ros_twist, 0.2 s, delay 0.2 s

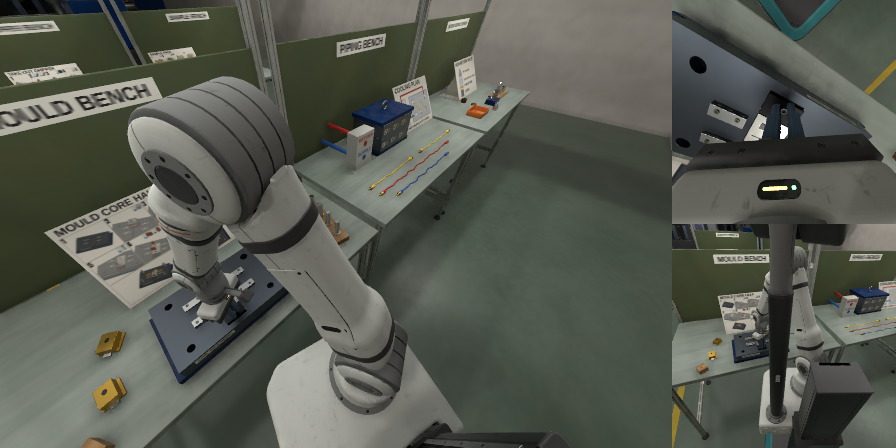R 353 247 82, 1 0 -100, -80 59 0, 8. Base. Head -29 47. Camera -7 112 714, 60 -33 -73, -48 -88 0

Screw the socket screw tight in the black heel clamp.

twist: {linear: {x: 0.000, y: 0.000, z: 0.000}, angular: {x: 0.01, y: 0.00, z: 0.16}}
gripper: {position: 0.023}
cmd_vel: {linear: {x: 0.000, y: 0.000}, angular: {z: 0.00}}
head: {pan: 0.00, tilt: 0.00}
